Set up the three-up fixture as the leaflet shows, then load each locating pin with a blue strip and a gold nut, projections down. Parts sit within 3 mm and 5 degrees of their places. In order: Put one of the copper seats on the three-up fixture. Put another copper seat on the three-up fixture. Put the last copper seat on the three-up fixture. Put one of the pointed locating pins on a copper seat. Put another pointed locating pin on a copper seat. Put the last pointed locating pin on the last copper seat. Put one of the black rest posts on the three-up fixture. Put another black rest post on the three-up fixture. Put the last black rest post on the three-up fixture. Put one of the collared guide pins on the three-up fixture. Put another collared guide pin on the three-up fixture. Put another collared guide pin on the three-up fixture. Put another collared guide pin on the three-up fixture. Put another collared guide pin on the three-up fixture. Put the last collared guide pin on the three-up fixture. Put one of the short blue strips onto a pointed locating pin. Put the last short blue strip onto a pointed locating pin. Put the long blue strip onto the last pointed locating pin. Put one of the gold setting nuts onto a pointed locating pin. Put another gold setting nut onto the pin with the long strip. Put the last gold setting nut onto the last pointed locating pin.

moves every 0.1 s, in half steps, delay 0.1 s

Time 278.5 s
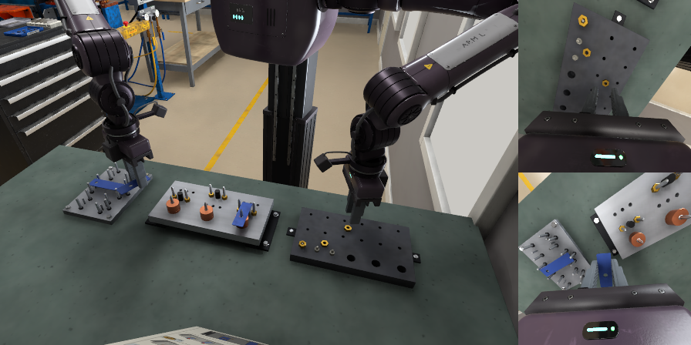C538 R429616392500600500577500437024e393512446 L550625373500600500497500600023e613522392

R538498501500468500500e521490476
R543498501499468498500
R546498502499470498500
R543498501498474501500
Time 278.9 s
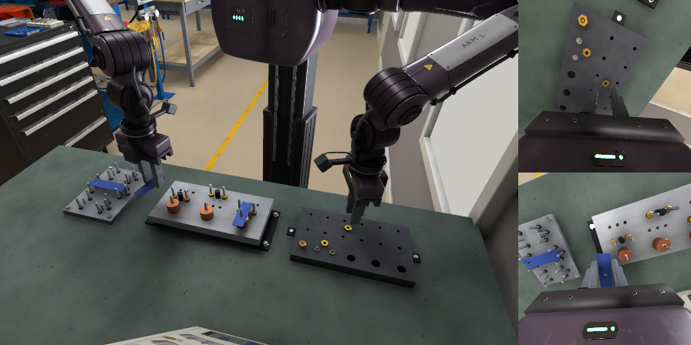C538 R439616391500600500591500458024e398510441 L550625373500600500497500600023e613522392

R536502500498480501500
R530506501500488500500
R521512503500494500500
R513516503
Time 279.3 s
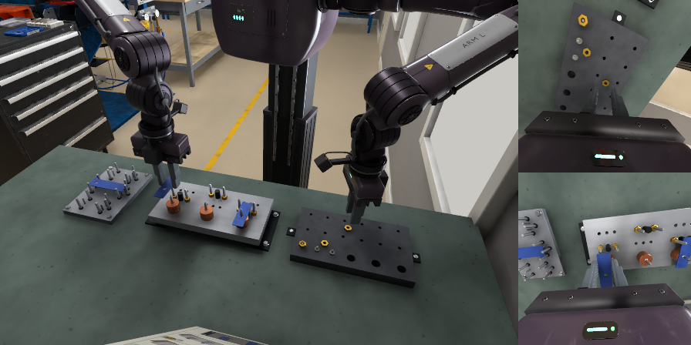C538 R447616391500600500596500473024e402510437 L550625373500600500497500600023e613522392

R504514504
R500508504
hold
R497500504
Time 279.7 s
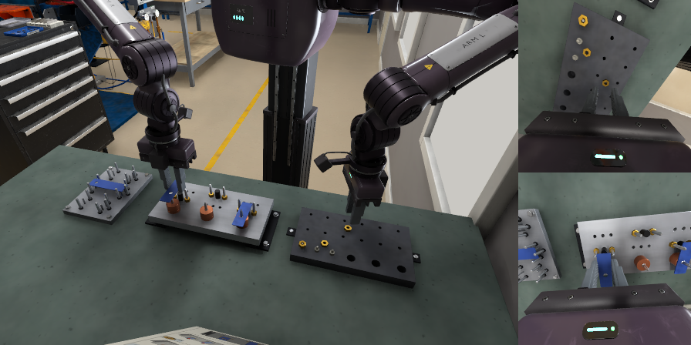C538 R449619391500600500596500474024e403512435 L550625373500600500497500600023e613522392

hold
hold
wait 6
R501500502
hold
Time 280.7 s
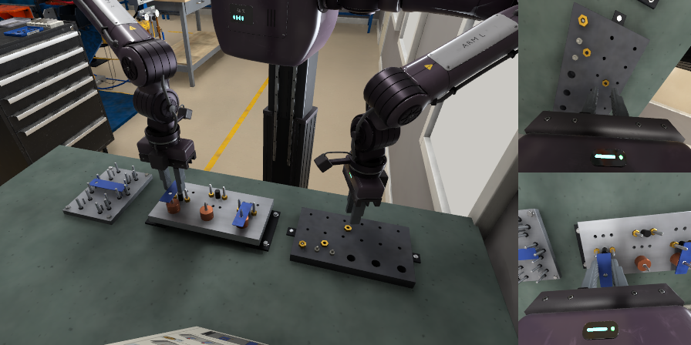C538 R449620391500600500596500473024e403512435 L550625373500600500497500600023e613522392

R501502502
R500504500
R501506502
R499508503
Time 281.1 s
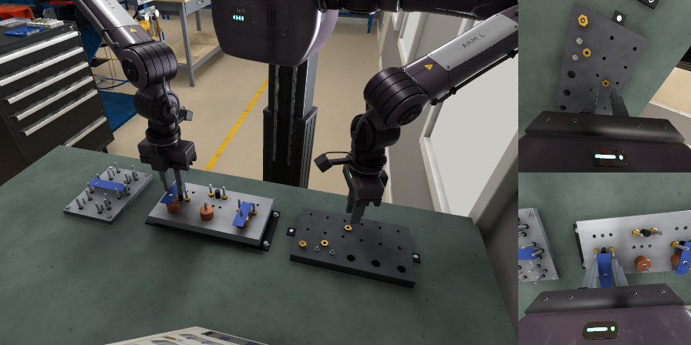C538 R449621390500600500596500473024e404513435 L550625373500600500497500600023e613522392

R499508503
R501506502
R501506502
R499508503
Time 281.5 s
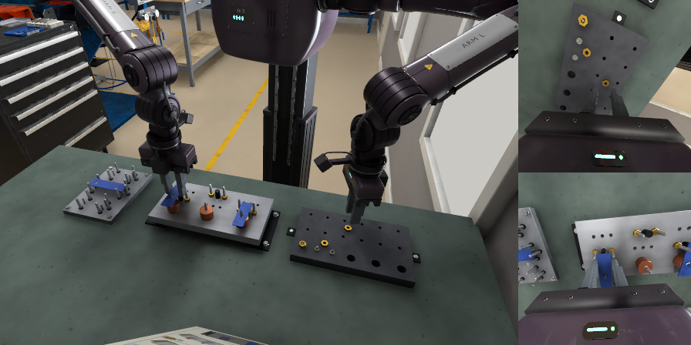C538 R449623390500600500596500474024e404514434 L550625373500600500497500600023e613522392

R499508503
R499508503
R499508503
R499506503
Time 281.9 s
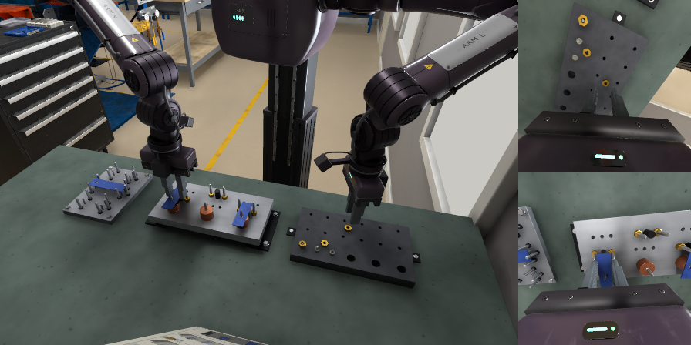C538 R449625390500600500596500474024e404515434 L550625373500600500497500600023e613522392

R499502503
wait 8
R498500505
hold
hold
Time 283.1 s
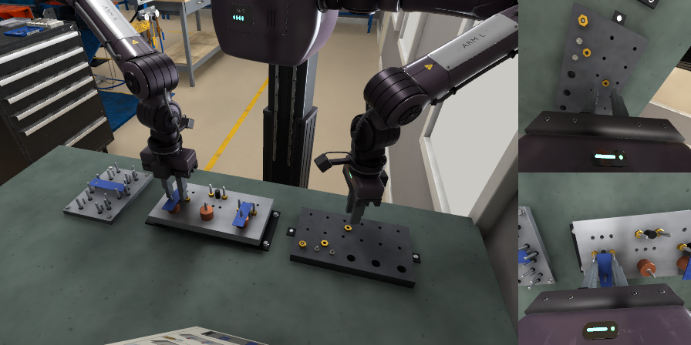C538 R449625390500600500596500474024e404516434 L550625373500600500497500600023e613522392

R499502503
R499504503
R499504503
hold
